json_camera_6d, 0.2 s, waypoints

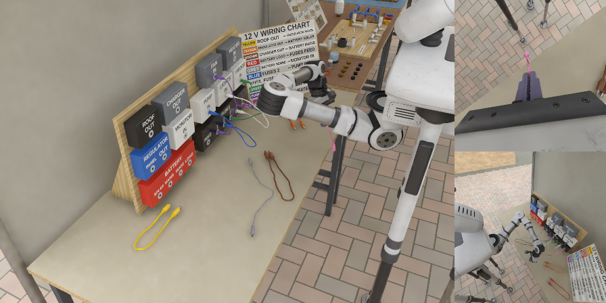R 388 -113 1647, 25 89 37, -78 41 -48, 3. Base. Camera 1051, -4 -79 -61
{"arm": {"position": [0.388, -0.113, 1.647], "rotation": [0.582, 0.173, -0.795, -0.775, 0.414, -0.477], "gripper": 0.003}, "base": [0.000, 0.000, 0.000]}

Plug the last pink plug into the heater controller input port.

{"arm": {"position": [0.365, -0.104, 1.630], "rotation": [0.375, 0.240, -0.895, -0.909, 0.285, -0.305], "gripper": 0.000}, "base": [0.000, 0.000, 0.000]}
